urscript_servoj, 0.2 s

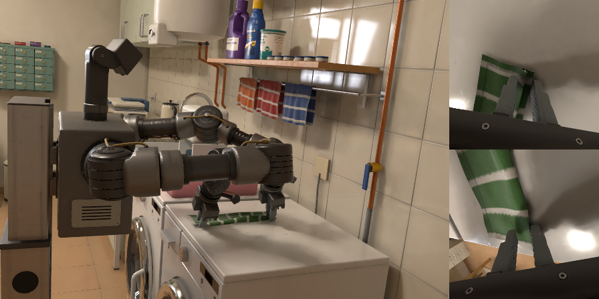R joints 96 11 -101 119 -47 -10 14, 404 75 872, 3 54 -84, 1 -84 -54, 21. L joints 104 -15 -134 48 -75 21 -30, 671 96 872, 21 34 -92, 2 -94 -35, 21. Torso joints 637. Base. Camera -50 -1242 1375, 36 92 -18, 93 -35 8
servoj([1.6787, 0.1941, -1.7569, 2.0707, -0.8274, -0.1728, 0.2481]) # right
rq_move(207) # right
servoj([1.8091, -0.2612, -2.3317, 0.8306, -1.3177, 0.3618, -0.5293]) # left
rq_move(207) # left
set_torso([0.637])
set_base([0.000, 0.000, 0.0000])

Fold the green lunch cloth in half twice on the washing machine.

servoj([1.7233, 0.1594, -1.7613, 2.0575, -0.8821, -0.1282, 0.2962]) # right
rq_move(198) # right
servoj([1.8329, -0.2203, -2.3138, 0.8885, -1.2536, 0.3880, -0.4892]) # left
rq_move(198) # left
set_base([0.000, 0.000, 0.0001])
